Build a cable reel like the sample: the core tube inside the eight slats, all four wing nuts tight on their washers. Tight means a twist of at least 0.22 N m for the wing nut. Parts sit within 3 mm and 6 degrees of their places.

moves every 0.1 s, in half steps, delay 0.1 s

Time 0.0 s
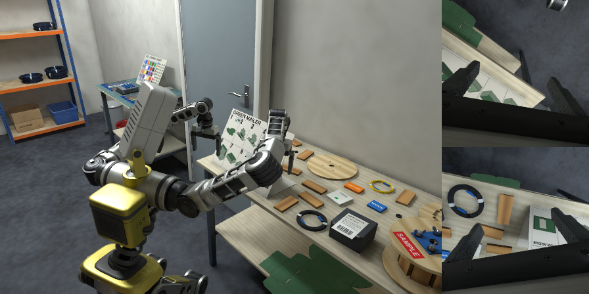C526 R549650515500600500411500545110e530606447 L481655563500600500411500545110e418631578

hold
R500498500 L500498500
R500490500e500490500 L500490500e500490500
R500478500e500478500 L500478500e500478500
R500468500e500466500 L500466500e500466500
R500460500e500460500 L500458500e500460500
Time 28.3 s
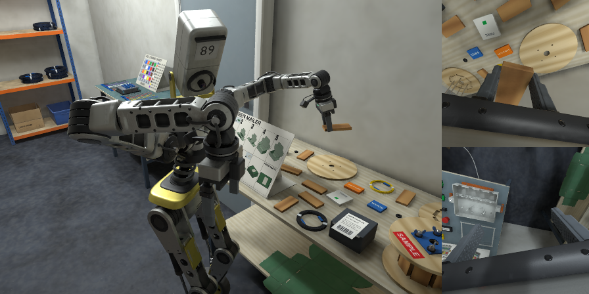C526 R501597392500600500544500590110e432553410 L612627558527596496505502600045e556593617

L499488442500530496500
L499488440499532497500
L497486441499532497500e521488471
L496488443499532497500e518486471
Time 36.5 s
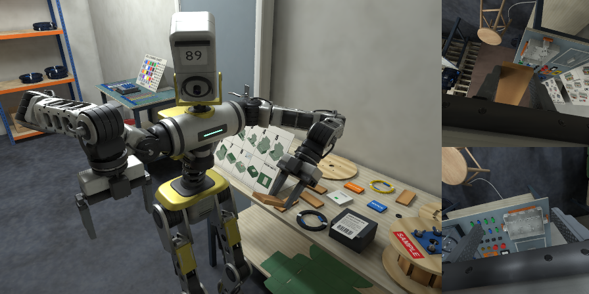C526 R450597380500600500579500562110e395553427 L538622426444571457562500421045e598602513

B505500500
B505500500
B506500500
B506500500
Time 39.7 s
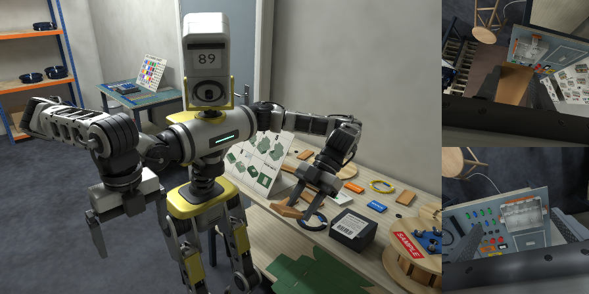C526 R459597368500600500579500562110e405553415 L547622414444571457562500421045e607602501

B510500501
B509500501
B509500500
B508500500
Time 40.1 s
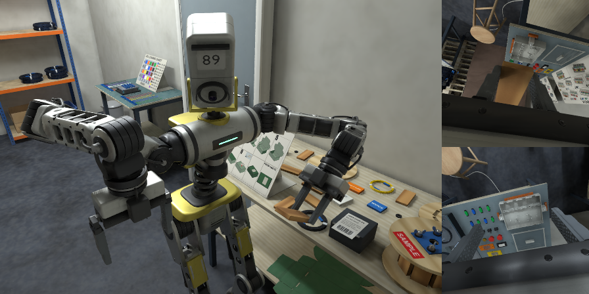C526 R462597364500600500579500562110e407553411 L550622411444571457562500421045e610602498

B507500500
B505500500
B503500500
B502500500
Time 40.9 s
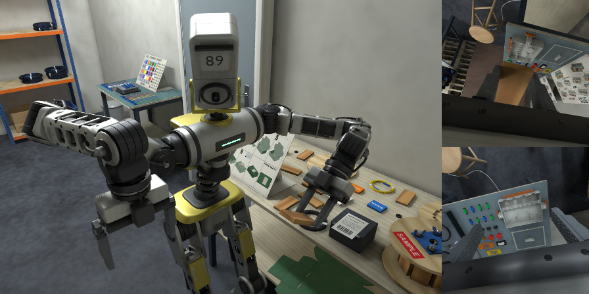C526 R464597362500600500579500562110e410553408 L552622408444571457562500421045e612602495

B506500500
B507500500
B508500500
B509500500
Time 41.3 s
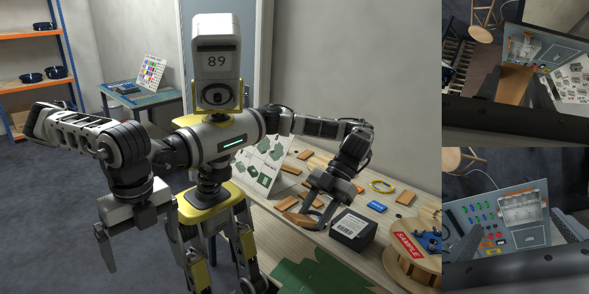C526 R466597360500600500579500562110e411553407 L554622406444571457562500421045e613602494

B509500500
B510500500
B510500500
B510500500
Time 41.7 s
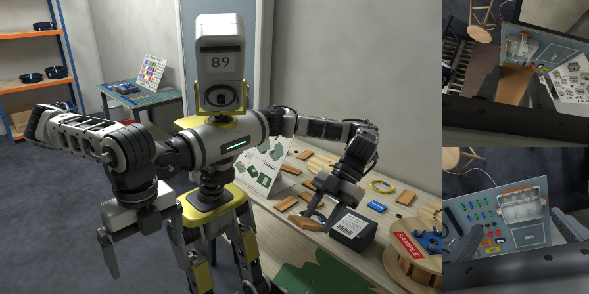C526 R468597357500600500579500562110e413553403 L556622403444571457562500421045e616602491

B510500500
B510500500
B510500500
B509500500
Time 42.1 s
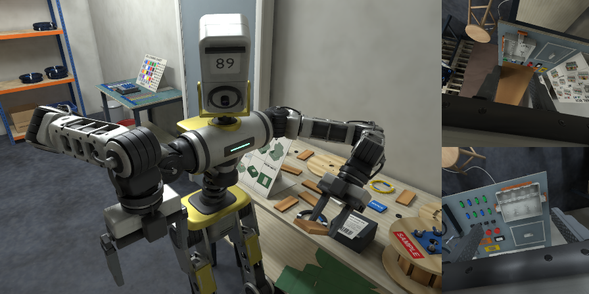C526 R471597353500600500579500562110e416553400 L559622400444571457562500421045e618602487

B507500500
B506501500
B505501500
B504501500
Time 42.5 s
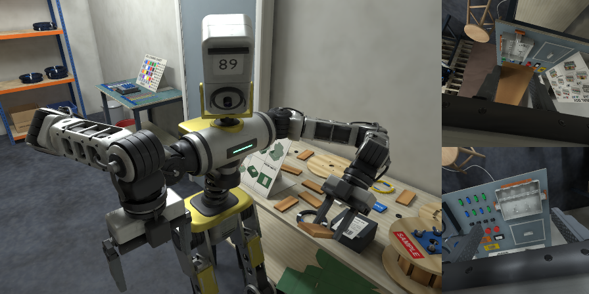C526 R472597351500600500579500562110e418553397 L560622397444571457562500421045e620602484

hold
B493500500
B486500501
hold
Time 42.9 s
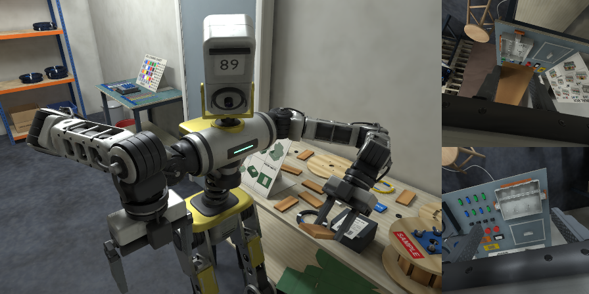C526 R472598351500600500579500562110e418553397 L560622398444571457562501421045e620602484

hold
hold
hold
hold
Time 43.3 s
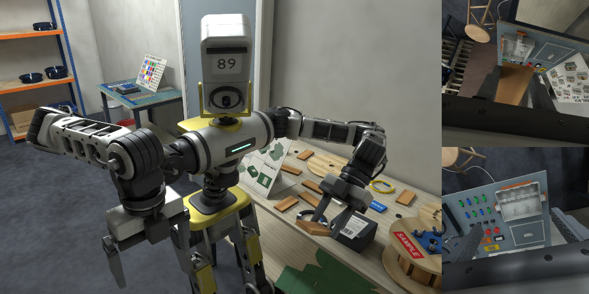C526 R471598353500600500579500562110e417553399 L559622399444571457562501422045e619602487

hold
hold
hold
hold
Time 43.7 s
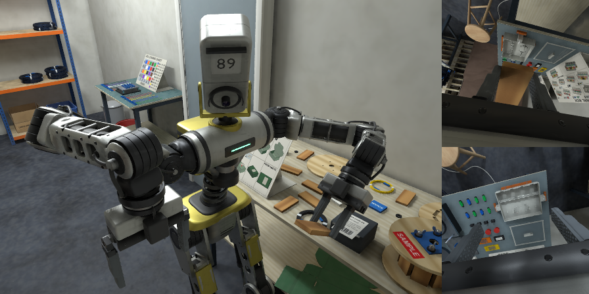C526 R471597353500600500579500562110e417553399 L559622400444571456562500422045e619602487

hold
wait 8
B499500500
B497500500
B495500500
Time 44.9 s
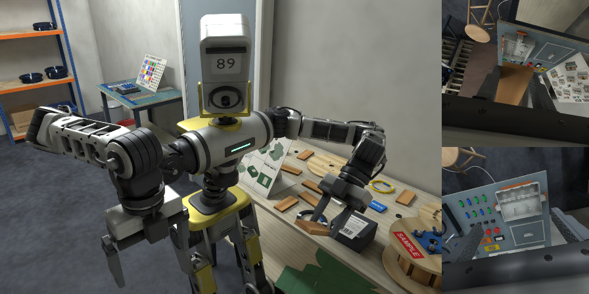C526 R471597353500600500579500562110e416553399 L559622400444571456562500422045e619602487

B495500500
B496500500
B502500500
hold
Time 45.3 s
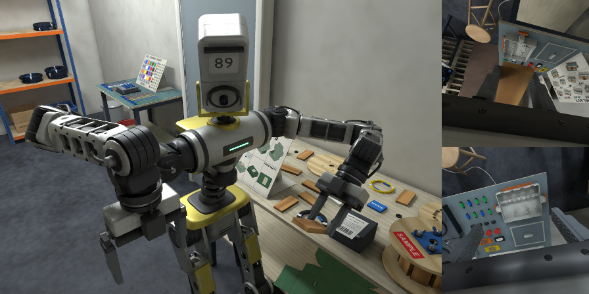C526 R470597355500600500579500562110e415553401 L558622401444571456562500422045e618602488

R504502498500496500500
R506502502500492500500
R507504507500486500500
R516508505500480500500
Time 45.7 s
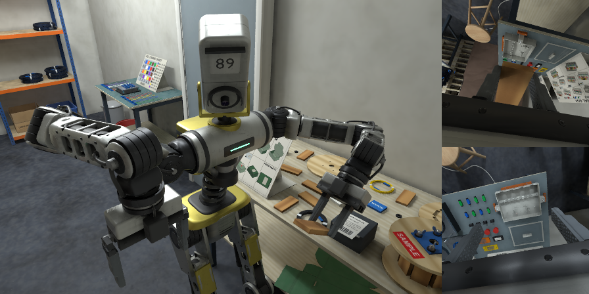C526 R471598354500600500577500564110e416553400 L558622401444571456562500422045e618602488

R521510504500474500500
R523510508501470498500
R525512509499468497500
R523512508498468499500
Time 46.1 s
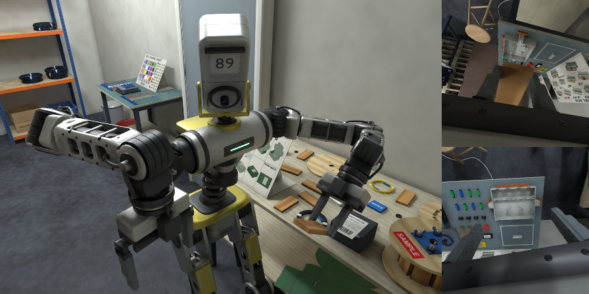C526 R475599355500600500564500577110e417554398 L558622401444571456562500422045e618602488

R523510508500468500500
R523510508501468498500
R523512508501468498500
R522512507500468500500
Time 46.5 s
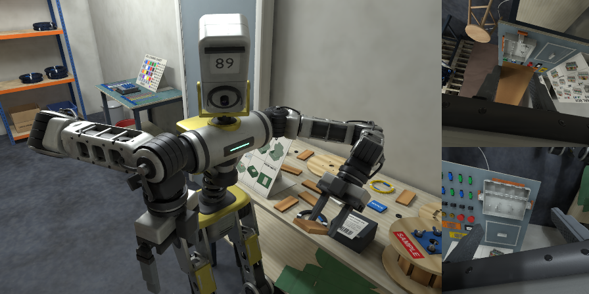C526 R480602357501600500543499590110e419554396 L558622401444571456562500422045e618602488

R522510507498468499500
R522512507499468497500
R521512509501468498500
R522514507500468500500
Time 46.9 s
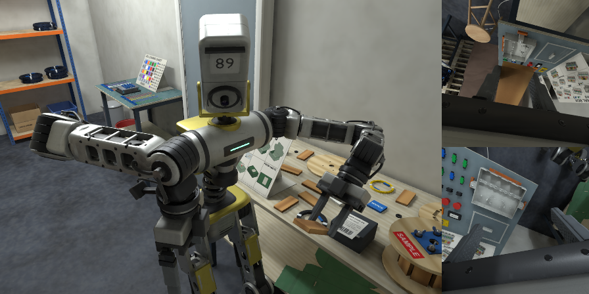C526 R485604359502600500521500598110e421555394 L558622401444571456562500422045e618602488

R523512508500468500500
R525510509501468498500
R524510511501468498500
R523512508498468499500
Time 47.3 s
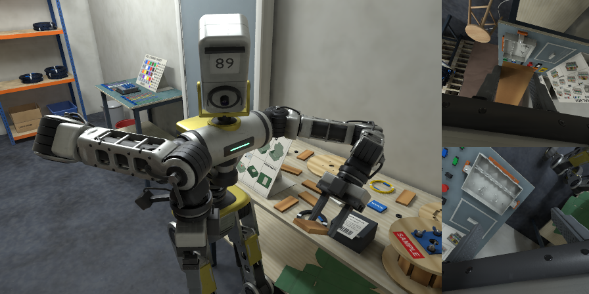C526 R490607360502600501497499600110e424555392 L558622401444571456562500422045e618602488

R522512507498468499500
R522512507501468498500
R523512508501468498500
R523512508501468498500
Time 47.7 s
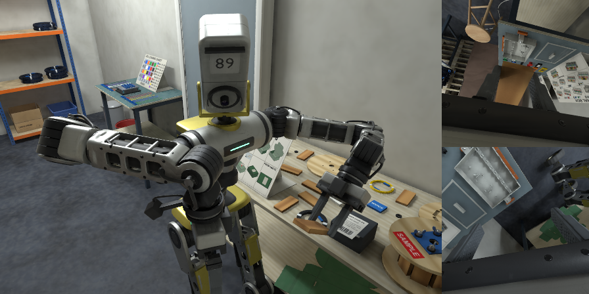C526 R495609362502600501473499596110e427555390 L558622401444571456562500422045e618602488

R523512508498468499500
R522510507498470499500
R520510506500472500500
R518508505501476498500
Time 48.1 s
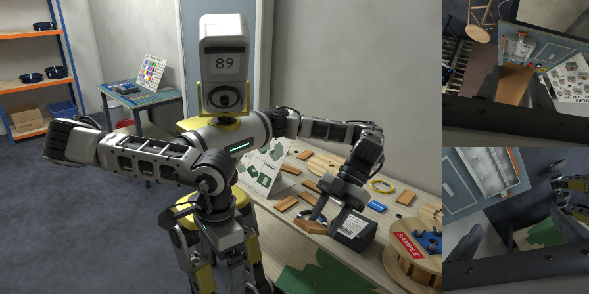C526 R500612364502600501451500587110e430555388 L558622401444571456562500422045e618602488

R514506504501482498500
R508504503500488500500
R503502502
hold
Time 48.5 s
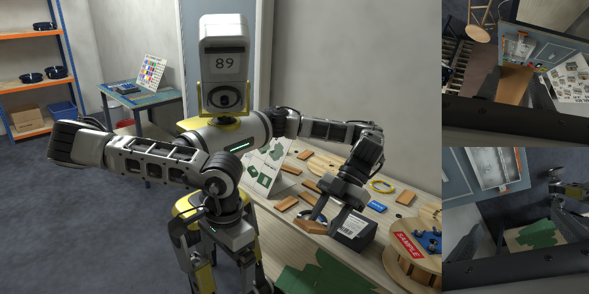C526 R503613365502600502439500579110e433555386 L558622401444571456562500422045e618602488

R500500500
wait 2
L500494500
L500484500
L500470500
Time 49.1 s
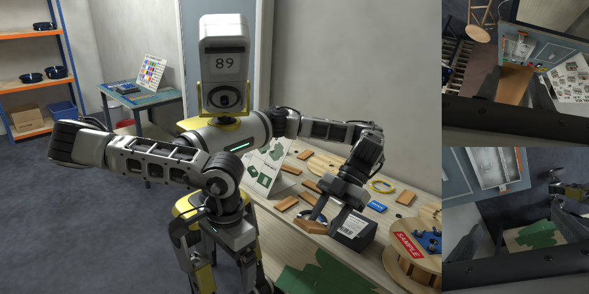C526 R503614365502600502438500579110e433555386 L558621401444571456562500422045e618602488

L499460502
L499454502
L499454502
L500464500
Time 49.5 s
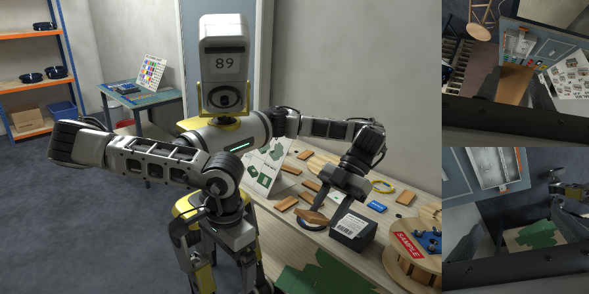C526 R503614365502600502438500579110e433555386 L558614401444571456562500422045e618599486

L500476500
L500488500
hold
hold
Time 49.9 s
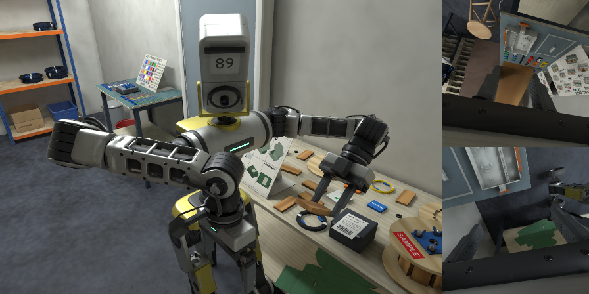C526 R503614365502600502438500579110e433555386 L558608401444571456562500422045e618596485

B497500500
B489500500
B481500500
B482500500
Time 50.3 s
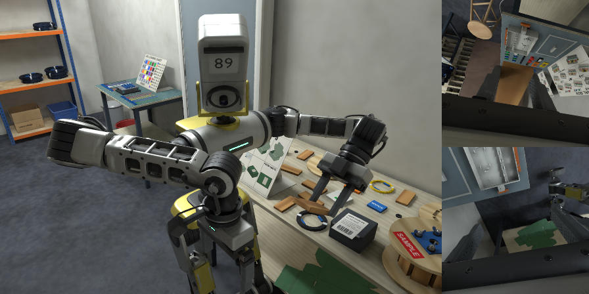C526 R501614366502600502438499579110e432555388 L557608403444571457562501421045e616596487

hold
hold
hold
hold
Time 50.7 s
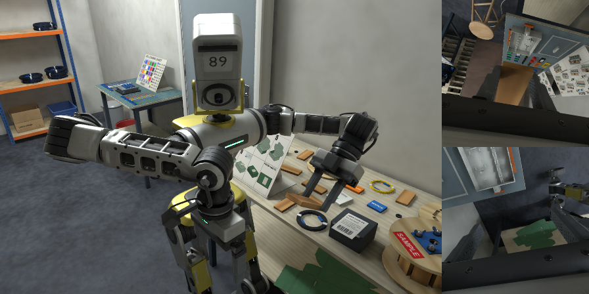C526 R499614369502600502438500579110e429555391 L554608406444571456562500422045e614596490

hold
hold
hold
hold
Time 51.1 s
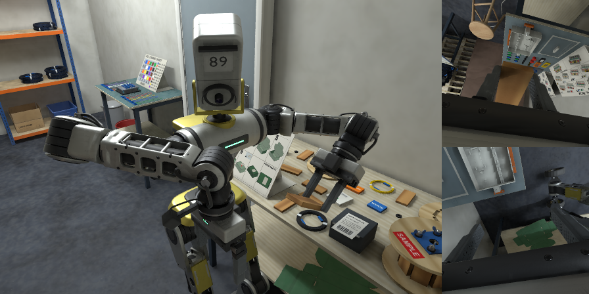C526 R499614369502600502438500579110e429555391 L554608406444571456562500422045e614596490

B500500503
B500500508
B500500512
B500500516
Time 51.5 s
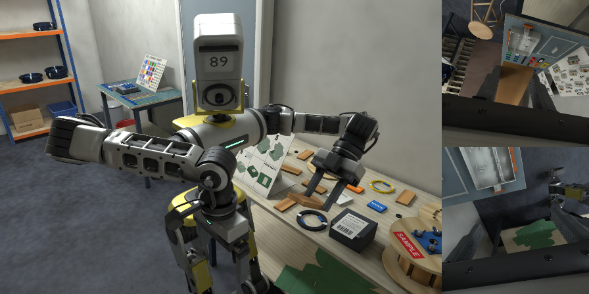C526 R501614370502600502437500578110e430555390 L555608407445571456563500422045e614596491

B500500521
B500500526
R502500501 L502500501 B500500530
B500500534
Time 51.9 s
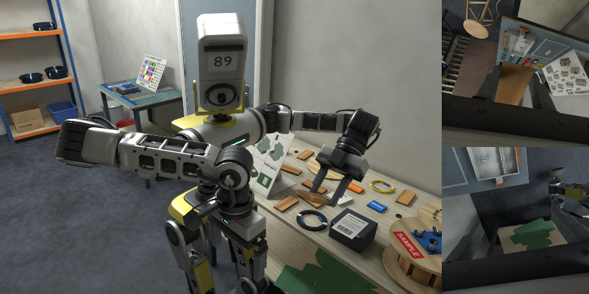C526 R509614370502600502432500574110e436555387 L561608411448571452568500427045e613596499

B500500538
B500500542
B500500546
B500500549
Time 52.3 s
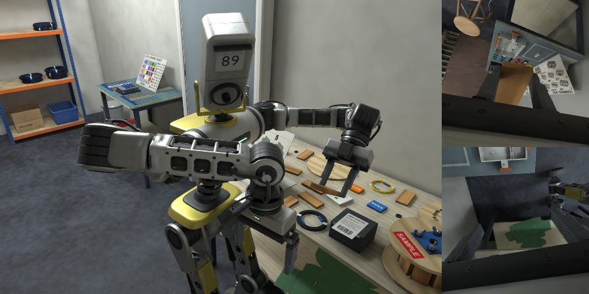C526 R523614373502600503424500565110e448554381 L570608420454571446576500435045e612596512

B500500553
B500500557
R502500501 B500500560
B500500563
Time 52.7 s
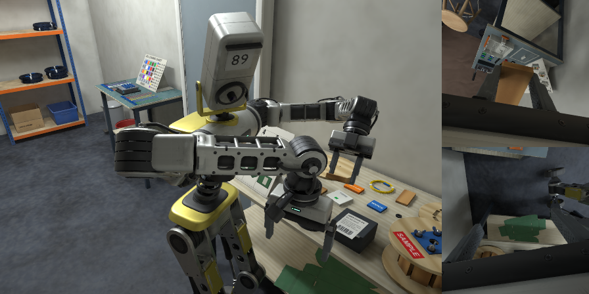C526 R541614380501600503414500552110e466554376 L580608433463571439586500449045e607596531

B500500567
B500500570
L501500503 B500500572
B500500574
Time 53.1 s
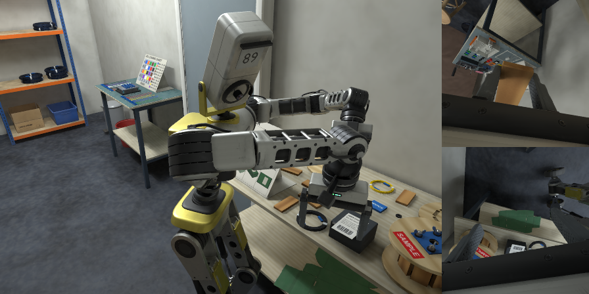C526 R563614392501600503406500534110e489554373 L590608452476571433594500467045e597596553

B500500577
B500500579
B500500581
B500500583
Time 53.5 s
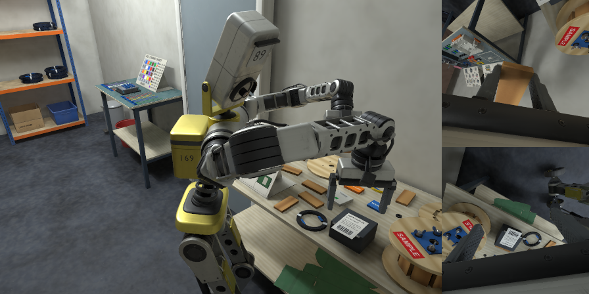C526 R584614411500600503401500511110e516554375 L596608476492571430599500490045e580596575

B500500584
R502500501 B500500585
B500500587
B500500588
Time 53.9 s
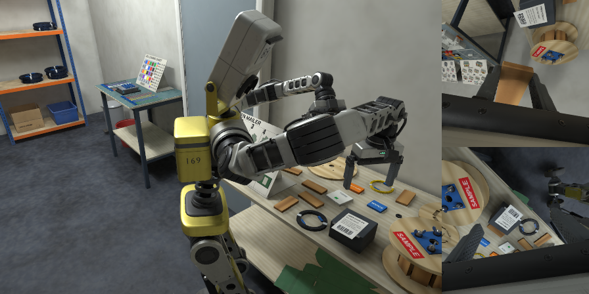C526 R601614437499600503401500486110e544554385 L596608503510571430599500515045e556596594

B500500588
B500500588
B500500588
B500500589
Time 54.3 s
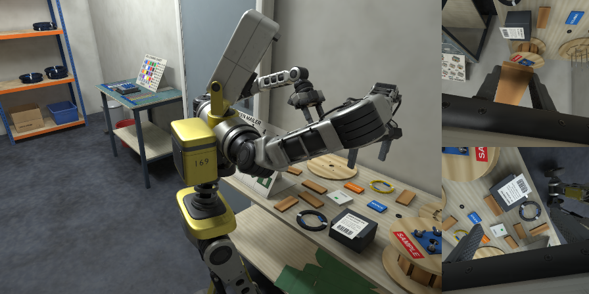C526 R611614467498600503408500460110e570554403 L589608530528571435591500540045e526596607

B500500588
B500500588
B500500587
B500500586
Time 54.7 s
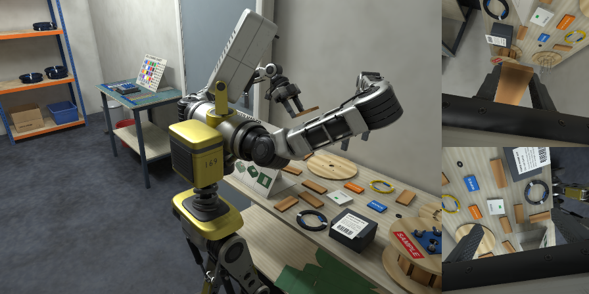C526 R613614499498600502422500437110e590554426 L576608554544571445578500563045e494596612

B500500584
B500500583
B500500581
B500500580
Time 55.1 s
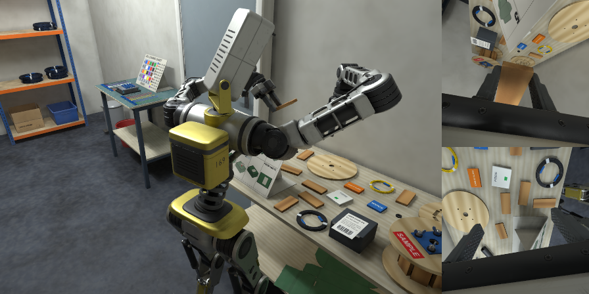C526 R607614529497600501440500420110e603554453 L557608573557571458559500580045e464596609

B500500578
B500500575
B500500572
R501500498 B500500570
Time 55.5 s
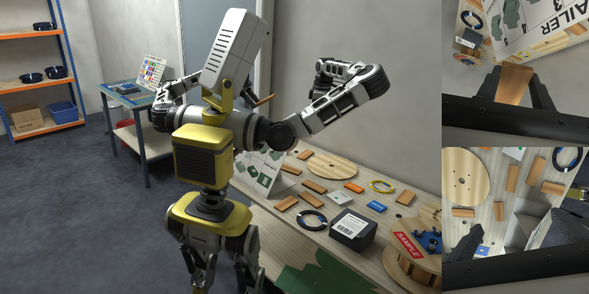C526 R595614554497600501460500408110e609554480 L536608585565571472540500592045e437596599

B500500568
B500500564
B500500561
B500500558
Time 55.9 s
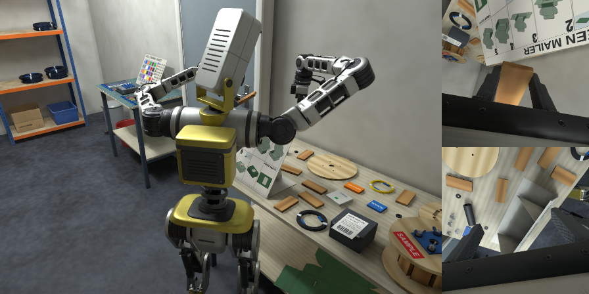C526 R580614573497600500479500402110e609554503 L517608592569571485521500598045e416596585

B500500554
B500500550
L503500499 B500500547
R501500498 B500500543
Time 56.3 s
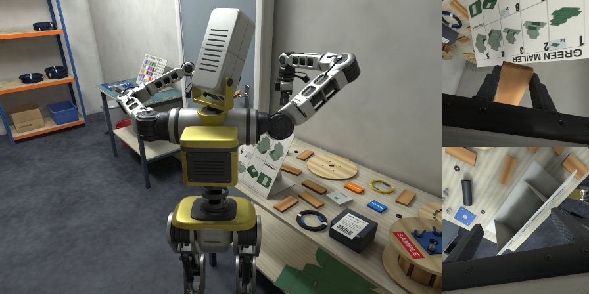C526 R566614586497600500495500400110e605554522 L500608595571571496505500600045e401596572

B500500539
B500500535
B500500531
B500500526
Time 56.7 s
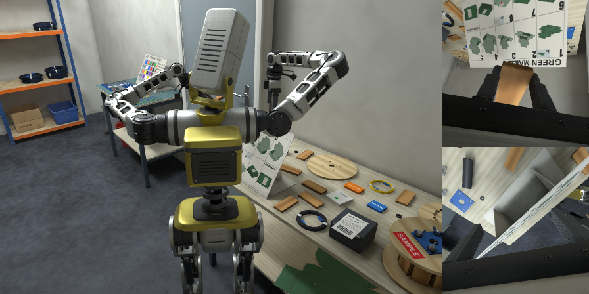C526 R555614594497600499506500400110e601554535 L489608595571571504493500600045e393596560

B500500522
B500500517
R503500499 L502500501 B500500513
B500500509
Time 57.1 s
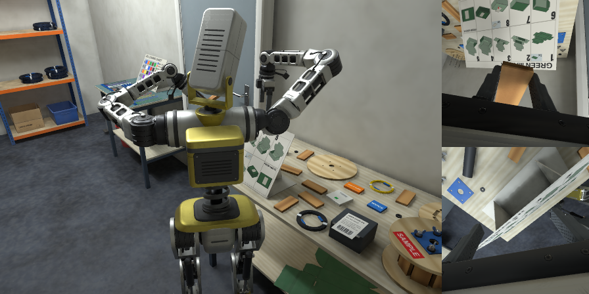C526 R548614597497600499512500401110e597554543 L482608595570571509487500599045e388596554

hold
hold
hold
R504502500500504500500
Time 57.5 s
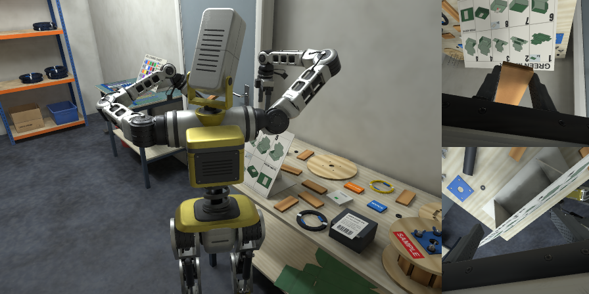C526 R547614598497600499513500401110e597555544 L481608595570571509486500599045e387596552

R510502499500508500500
R520504499500514500500
R528506497500520500500
R537510495498526499500
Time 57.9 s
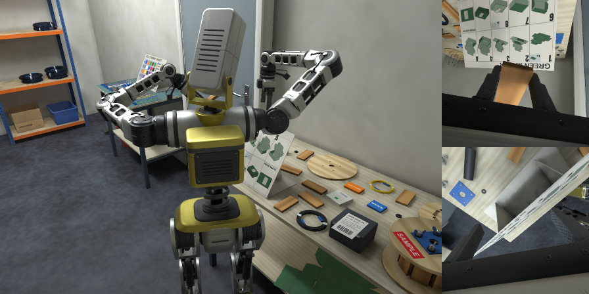C526 R550614598497600500505500400110e598555543 L481608595570571509486500599045e387596552

R539510494499530497500
R541512496499532497500
R542510498501532498500
R542510498500532500500
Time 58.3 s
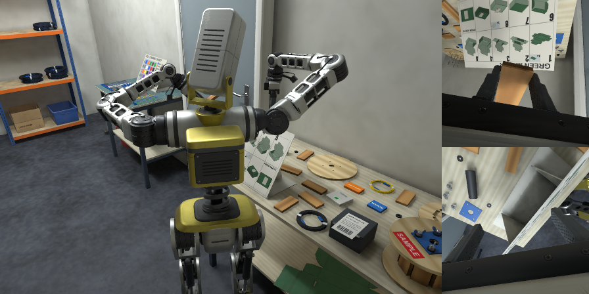C526 R559617597498600500483499401110e602558539 L481608595570571509486500599045e387596552

R542510498498532499500
R542510498498532499500
R542512498499532497500
R540512497501532498500
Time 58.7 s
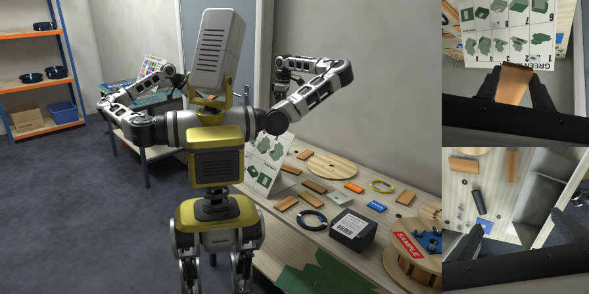C526 R568619596498600500460499408110e606562535 L481608595570571509486500599045e387596552

R538510496500532500500
R538510496498530499500
R541512496499530497500
R541512496499532497500
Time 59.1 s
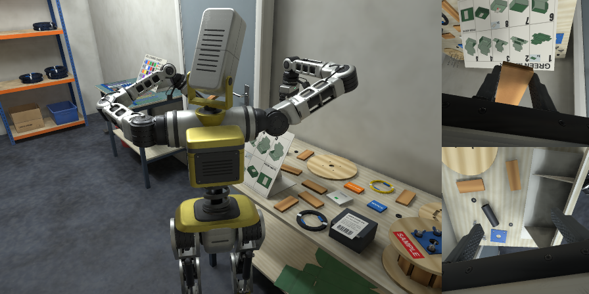C526 R576621596499600500440499420110e610566532 L481608595570571509486500599045e387596552

R541510496499532497500
R540512493500532500500
R539514492500532500500
R536516488500532500500
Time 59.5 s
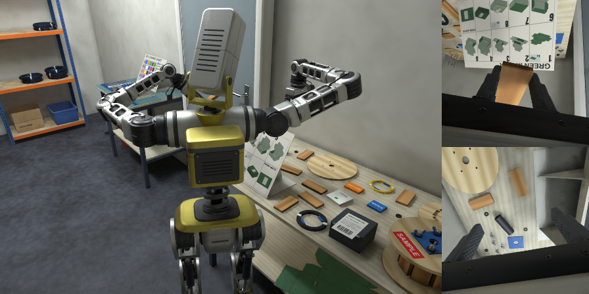C526 R585624594499600500422499437110e613571528 L481608595570571509486500599045e387596552

R536516485499532497500
R532518483499530497500
R532520480498530499500e514536478
R532522480500532500500e510522473
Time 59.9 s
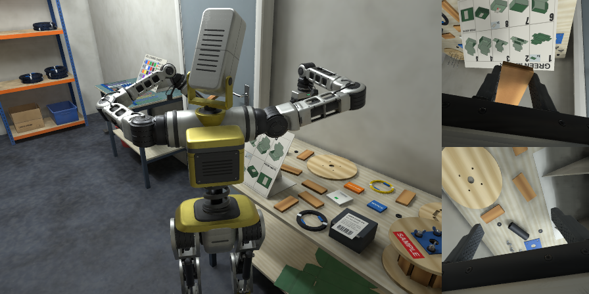C526 R592627591500600500410500457110e617579524 L481608595570571509486500599045e387596552

R532522480500532500500e503498469
R533522478500532500500
R533520478500532500500
R533518478500532500500
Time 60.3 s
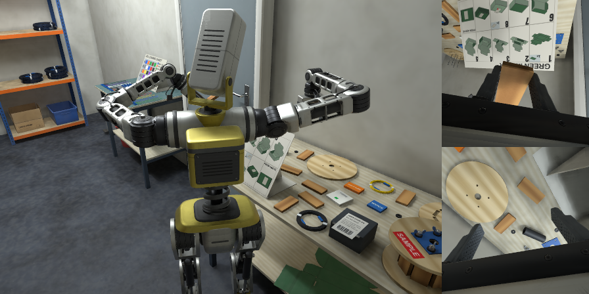C526 R599632587500600500402500480110e617580518 L481608595570571509486500599045e387596552

R532520480498532499500
R532522480500532500500
R534522481500530500500
R535518480500530500500
